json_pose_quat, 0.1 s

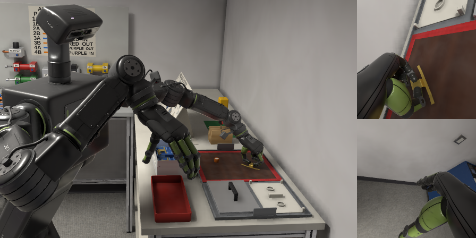R 461 -169 363, 0 0 -100, 100 0 0, 96, tips 15 -12 123, 21 106 124, 4 106 125, -13 107 122, -28 104 102. L 475 673 11, 7 18 -98, -98 22 -3, 3, tips 18 -33 106, 18 -59 108, 7 -43 69, -10 -41 61, -22 -40 56. Base. Camera 794 -917 754, -37 87 -33, 91 41 5
{"right": {"position": [0.461, -0.169, 0.363], "rotation": [0.000, -0.707, -0.707, 0.001], "gripper": 0.096, "thumb": [0.015, -0.012, 0.123], "index": [0.021, 0.106, 0.124], "middle": [0.004, 0.106, 0.125], "ring": [-0.013, 0.107, 0.122], "little": [-0.028, 0.104, 0.102]}, "left": {"position": [0.475, 0.673, 0.011], "rotation": [0.084, -0.623, 0.776, 0.046], "gripper": 0.003, "thumb": [0.018, -0.033, 0.106], "index": [0.018, -0.059, 0.108], "middle": [0.007, -0.043, 0.069], "ring": [-0.010, -0.041, 0.061], "little": [-0.022, -0.040, 0.056]}, "base": [0.000, 0.000, 0.000]}

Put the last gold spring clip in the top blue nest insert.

{"right": {"position": [0.462, -0.169, 0.363]}, "left": {"position": [0.474, 0.673, 0.029], "rotation": [0.083, -0.630, 0.771, 0.047], "gripper": 0.002, "thumb": [0.018, -0.033, 0.105], "index": [0.019, -0.056, 0.106], "middle": [0.007, -0.044, 0.068]}}
